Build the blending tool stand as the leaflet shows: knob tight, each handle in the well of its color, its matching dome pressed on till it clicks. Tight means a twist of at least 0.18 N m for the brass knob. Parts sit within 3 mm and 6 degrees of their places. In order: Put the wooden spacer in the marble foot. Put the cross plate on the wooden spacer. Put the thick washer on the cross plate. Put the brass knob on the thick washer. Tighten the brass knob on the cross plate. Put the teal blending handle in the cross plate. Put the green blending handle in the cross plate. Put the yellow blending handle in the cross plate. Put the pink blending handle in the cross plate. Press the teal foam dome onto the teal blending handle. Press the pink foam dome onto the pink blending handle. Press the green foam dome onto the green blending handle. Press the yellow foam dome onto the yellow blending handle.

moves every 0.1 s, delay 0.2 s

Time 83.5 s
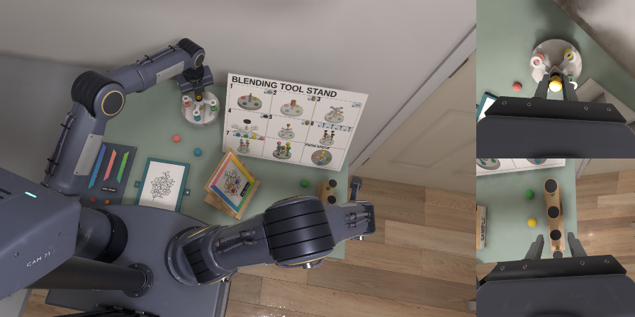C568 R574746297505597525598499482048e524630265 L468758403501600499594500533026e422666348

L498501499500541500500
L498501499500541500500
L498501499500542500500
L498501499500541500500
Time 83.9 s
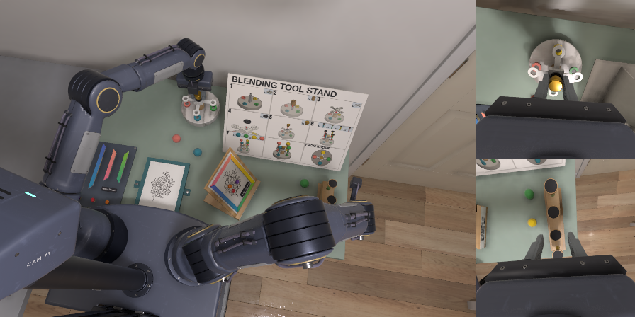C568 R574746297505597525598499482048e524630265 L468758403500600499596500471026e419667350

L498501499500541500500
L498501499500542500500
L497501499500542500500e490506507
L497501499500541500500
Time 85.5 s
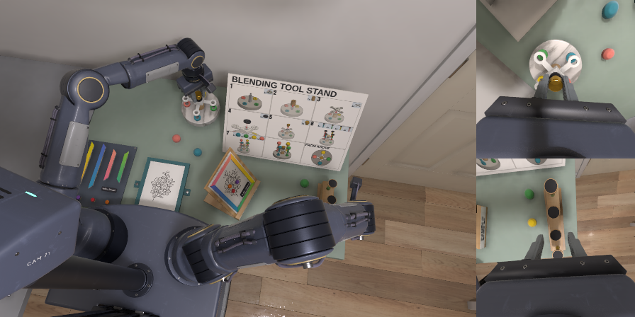C568 R574746297505597525598499482048e524630265 L468758403500600500414500448026e409673357

hold
hold
L497500499500500501512
hold
hold
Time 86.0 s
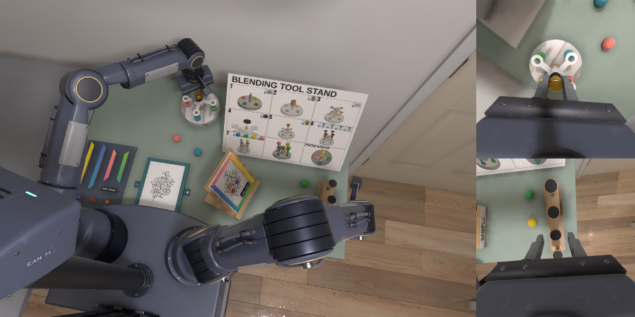C568 R574746297505597525598499482048e524630265 L468758403500600500410500456026e409674357

hold
hold
hold
hold
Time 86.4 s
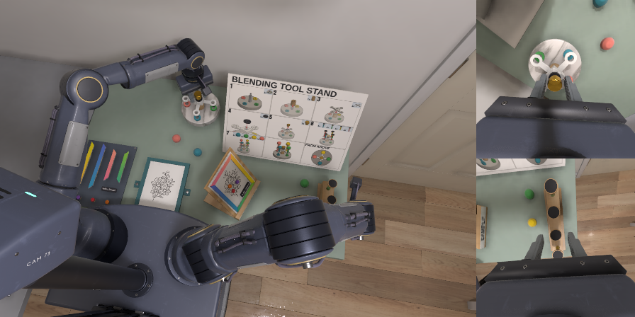C568 R574746297505597525598499482048e524630265 L467758403499600500410500456038e409674357

hold
L500498499500499499500
L500498499500493499500
L499498499500485500500
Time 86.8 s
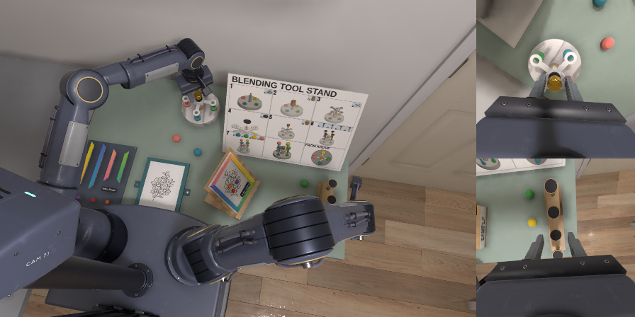C568 R574746297505597525598499482048e524630265 L468758403499600500410499456038e409674357

L499499499500472500500
L499499499500461500500
L499500499500454500500
L499499500500450500500
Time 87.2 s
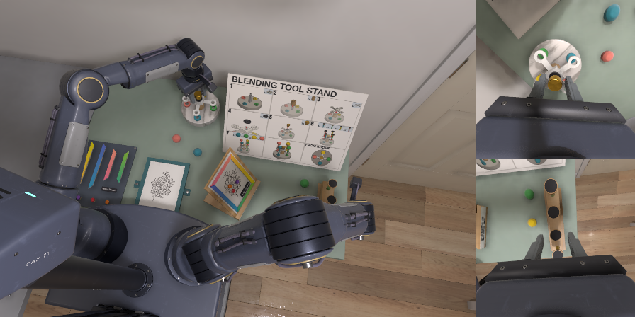C568 R574746297505597525598499482048e524630265 L468758403500600500428500431038e410673356

L499499500500449500500
L499499500500449500500e506498497
L499499499500449500500
L499499499500449500500
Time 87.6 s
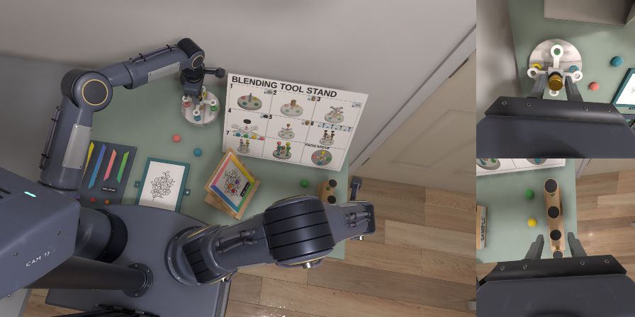C568 R574746297505597525598499482048e524630265 L467758403500600500500500400038e413670354

L499499499500450500500
L499500499500450500500
L499499499500449500500
L499499499500449500500
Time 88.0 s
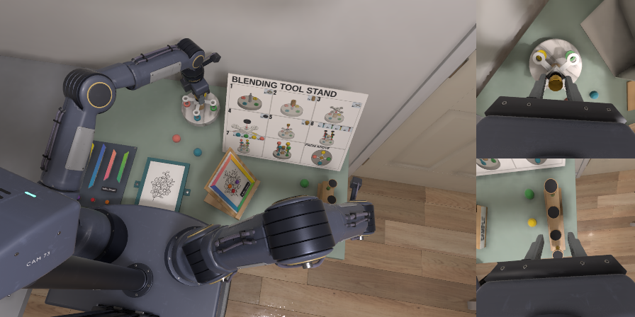C568 R574746297505597525598499482048e524630265 L467758403500600500567500426038e416668352

L499499499500450500500
L498499499500450500500
L499499499500452500500
L499499499500455500500
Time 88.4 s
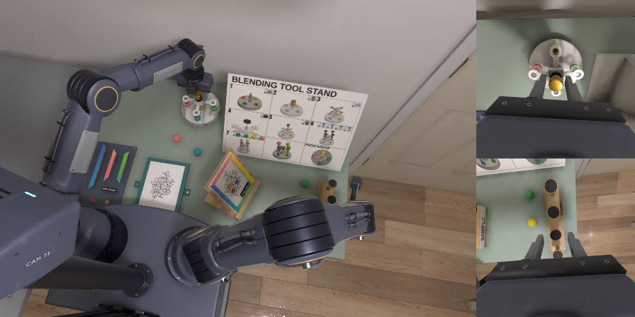C568 R574746297505597525598499482048e524630265 L468758403500600500598500482038e419667350

L499499499500465500500
L498499500500478500500
L499499500500489500500
L499499499
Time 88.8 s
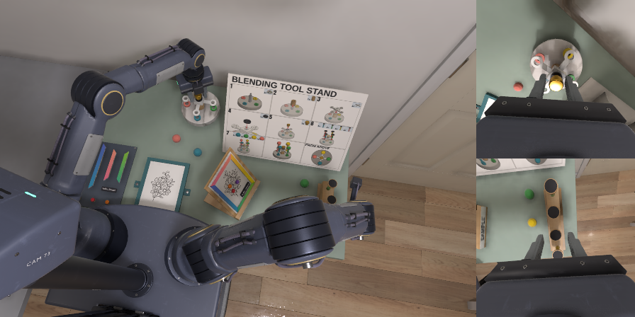C568 R574746297505597525598499482048e524630265 L468758403500600499591500542038e423666347

hold
L499499499500500499497
hold
hold
hold
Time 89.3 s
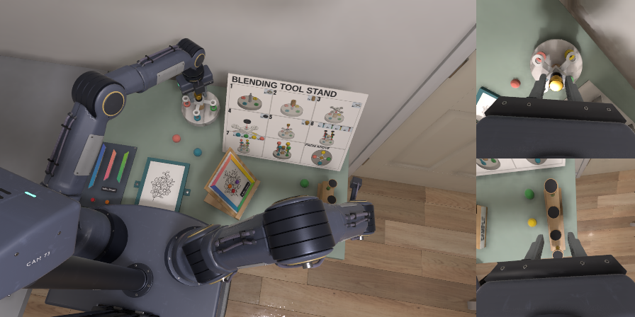C568 R574746297505597525598499482048e524630265 L468758403500600499590500544038e423666347

L499499499500501500497
hold
L499499499500500500497
hold
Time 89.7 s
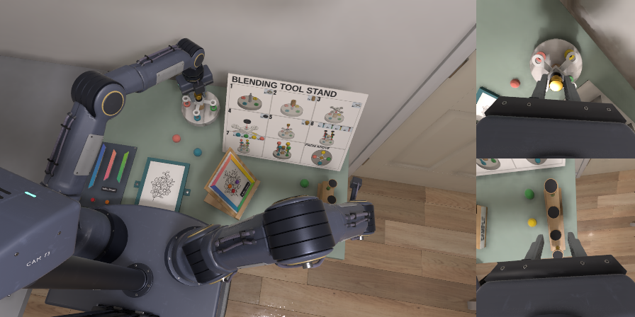C568 R574746297505597525598499482048e524630265 L468758403501600499590500544032e423666347

L499500499500500500497
hold
L498500499500500500497
hold
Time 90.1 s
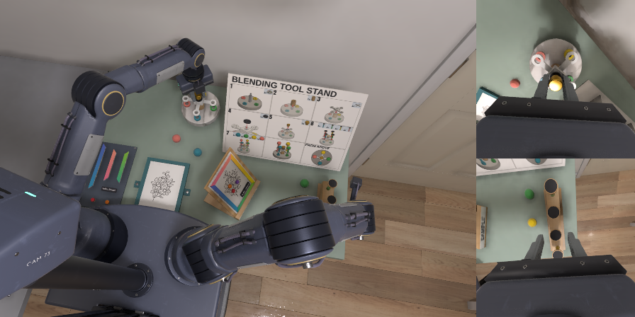C568 R574746297505597525598499482048e524630265 L468758403501600499590500544026e423666347

L498500499500500500497
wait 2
L498500499500505500500
L498500499500512500500
L498500499500523500500
L498500499500533500500
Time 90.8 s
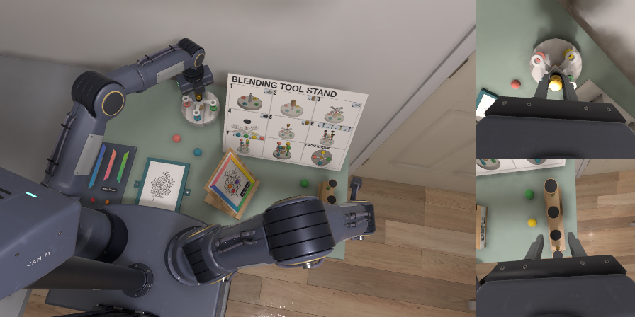C568 R574746297505597525598499482048e524630265 L468758403501600499593500537026e422666348

L498500499500539500500
L498500499500541500500
L498500499500540500500
L498500499500542500500
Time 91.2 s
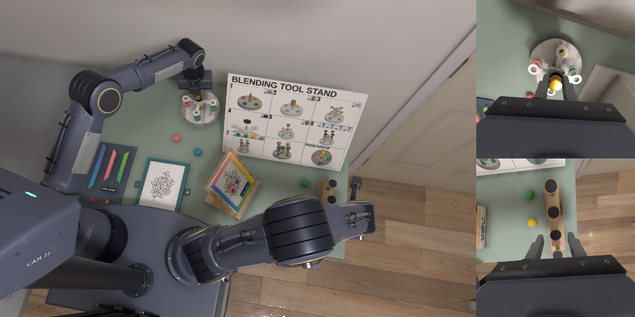C568 R574746297505597525598499482048e524630265 L468758403500600499600500493026e420667349

L498500499500542500500
L498500499500541500500e490505506
L498500499500541499500
L499500499500541500500
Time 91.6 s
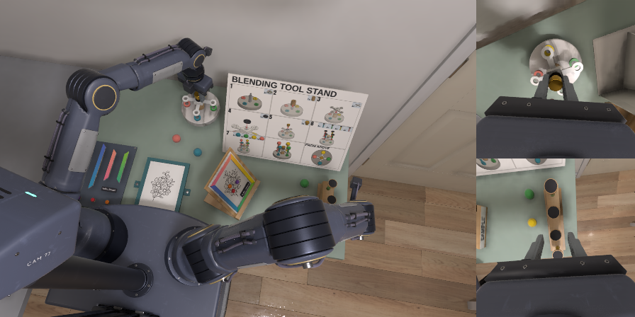C568 R574746297505597525598499482048e524630265 L468758403500600499573500432026e417668352

L498500499500541500500
L498500499500541500500
L498499499500541500500
L498499499500541500500
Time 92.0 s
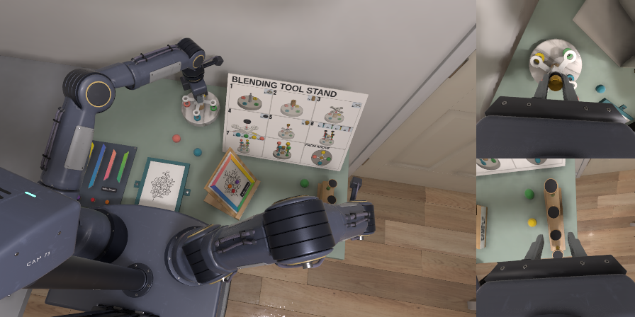C568 R574746297505597525598499482048e524630265 L468758403500600499522500403026e414670354

L498500499500540500500
L498500499500540500500
L498500499500541500500
L498499499500541500500
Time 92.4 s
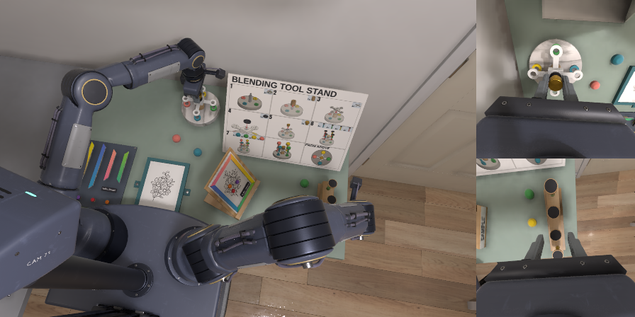C568 R574746297505597525598499482048e524630265 L468758403499600500471500404026e412671355

L498500499500539500500
L498500499500537500500
L498500499500528500500
L498499499500518500500
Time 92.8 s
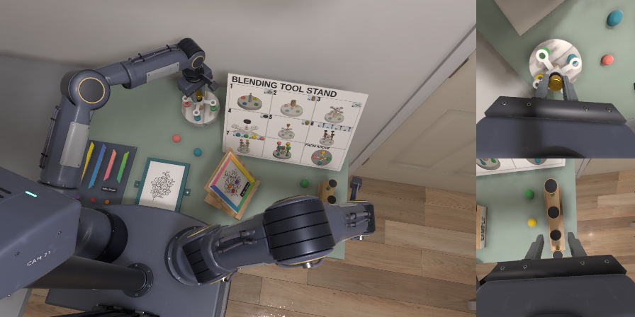C568 R574746297505597525598499482048e524630265 L468758404499600500419500442026e410673356

L498499499500509500500
hold
hold
L498499499500499500512
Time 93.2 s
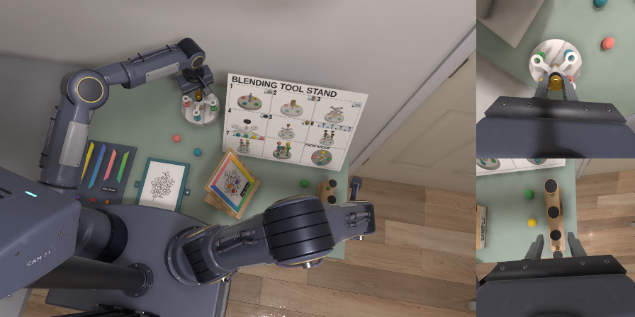C568 R574746297505597525598499482048e524630265 L468758404499600500410500456026e409674357

hold
hold
hold
hold
L500499499500493499500
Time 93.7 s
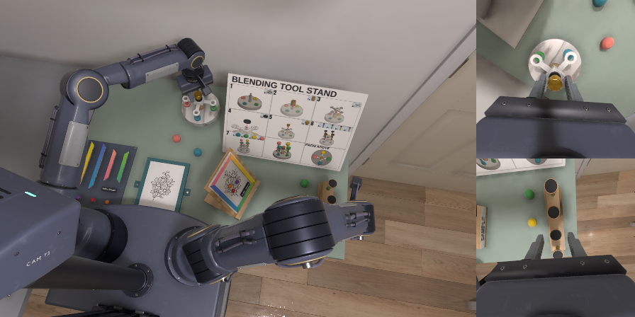C568 R574746297505597525598499482048e524630265 L467758404499600500410499456038e409674357

L500500499500485500500
L499499499500471500500
L499499499500460500500
L499499499500453500500
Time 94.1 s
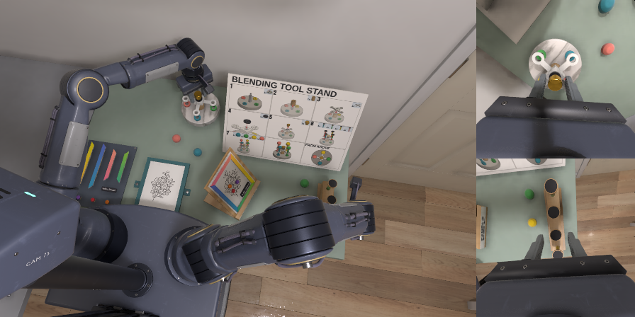C568 R574746297505597525598499482048e524630265 L468758403499600500418499443038e409673357

L499500499500451500500
L499499499500450500500e505497497
L499499499500449500500
L499499499500449500500
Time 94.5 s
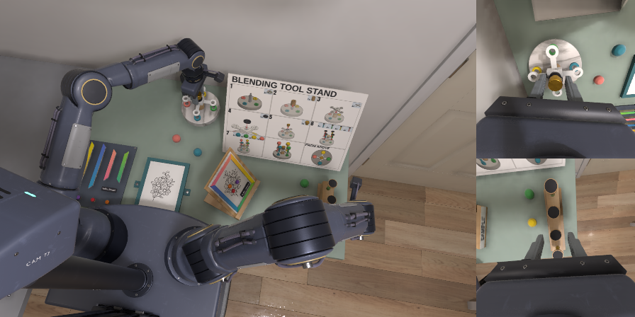C568 R574746297505597525598499482048e524630265 L467758403500600499481499402038e412671355

L499498499500449500500
L499498499500450500500
L499499499500450500500
L499499499500450500500
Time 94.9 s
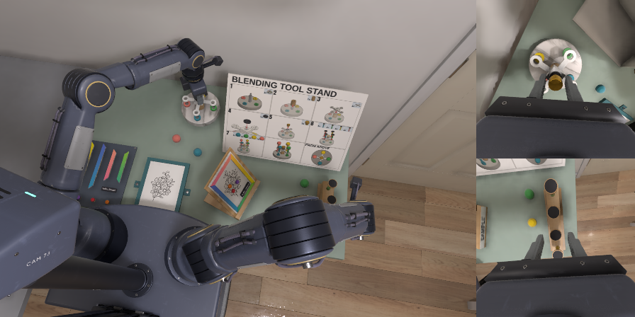C568 R574746297505597525598499482048e524630265 L467758403500600499545499411038e414669353

L499499499500449500500
L499499499500449500500
L499499499500451500500
L499499499500452500500
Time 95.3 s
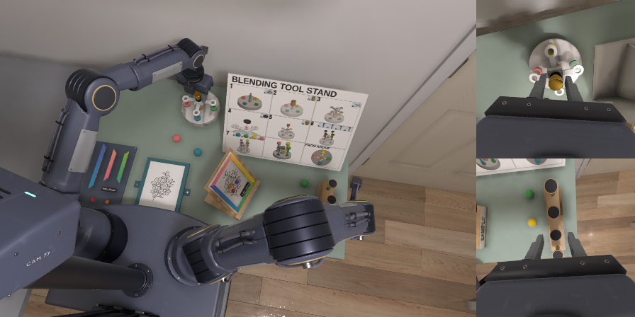C568 R574746297505597525598499482048e524630265 L468758403500600499594500465038e418667350

L499500500500455500500
L499500500500465500500
L499499500500478500500
L499499499500489500500
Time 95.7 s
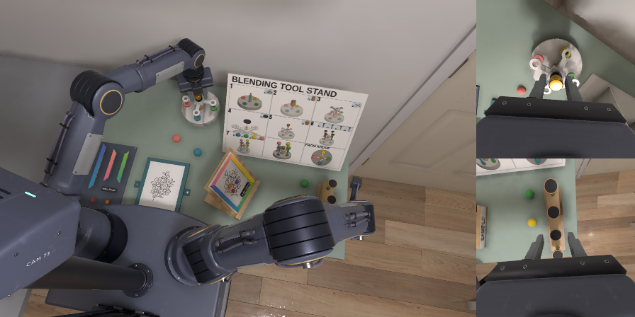C568 R574746297505597525598499482048e524630265 L468758403500600499594500535038e422666348

L499499499
hold
L499499499500500500497
hold
hold
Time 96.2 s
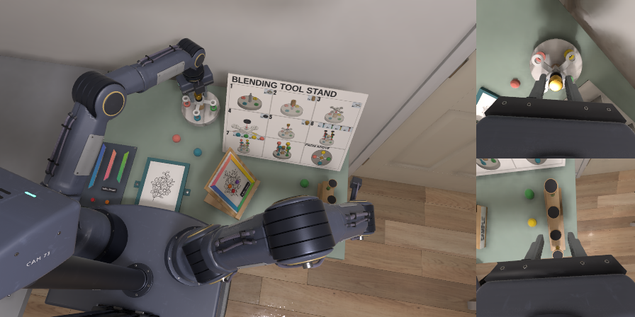C568 R574746297505597525598499482048e524630265 L468758403500600499590500544038e423666347

hold
hold
L498499500500500500497
hold
L499499499500500499497
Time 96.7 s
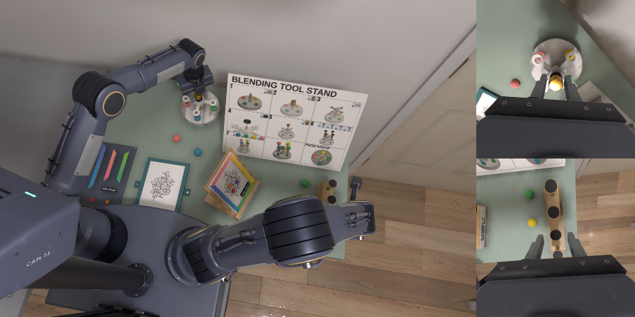C568 R574746297505597525598499482048e524630265 L468758403500600499590500544032e423666347

hold
L499499499501500500497
hold
L498499499500500500497
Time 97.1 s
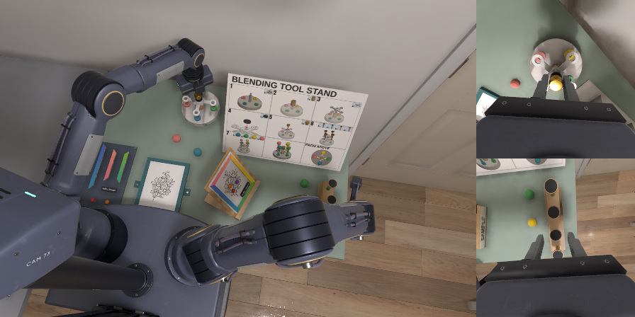C568 R574746297505597525598499482048e524630265 L468758403501600499590499544027e423666347

hold
L498499499500500500497
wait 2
L498500499500505500500
L498500499500512500500
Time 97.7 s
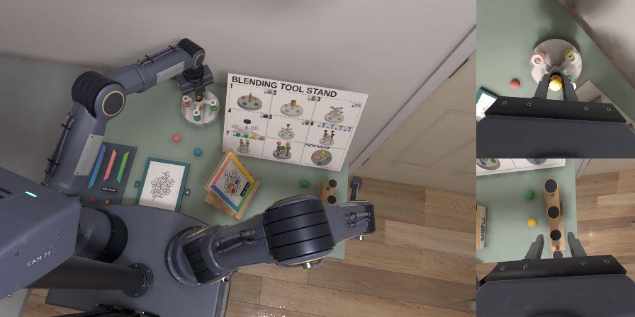C568 R574746297505597525598499482048e524630265 L468758403501600500590500544026e423666347

L498500499500523500500
L498500499500533500500
L498500499500539500500
L498500499500540500500e491505507
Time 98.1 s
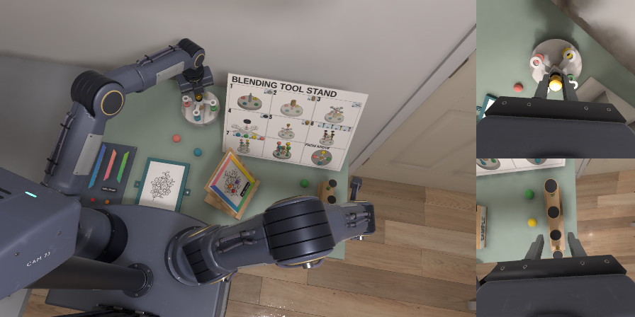C568 R574746297505597525598499482048e524630265 L468758403501600500598500521026e421666348

L498500499500541500500
L498500499500541500500
L498500499500540500500
L498500499500541500500
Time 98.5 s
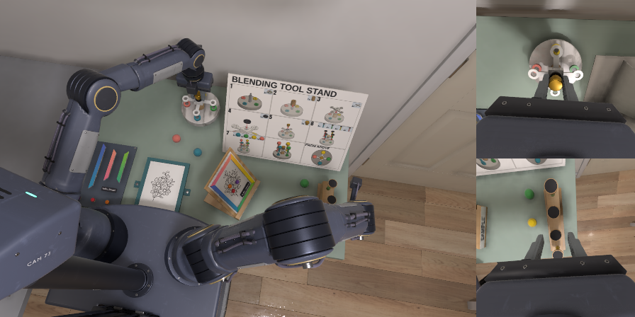C568 R574747297505597525598500482048e524630265 L468758403500600500595500470026e418667350

L498499499500541500500
L498499499500541500500
L498500499500541500500
L498500499500541500500
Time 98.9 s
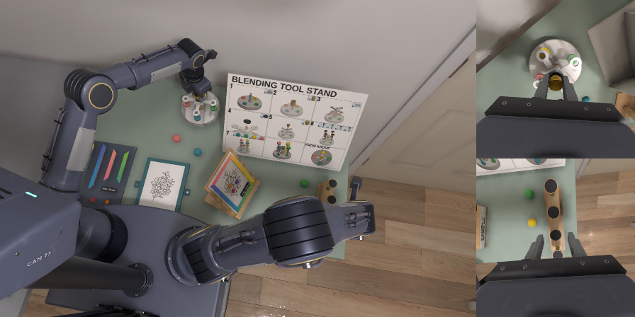C568 R574746297505597525598499482048e524630265 L468758403500600500563500422026e416669352

L498500499500541500500
L498500499500541500500
L498500499500540500500
L498500499500541500500
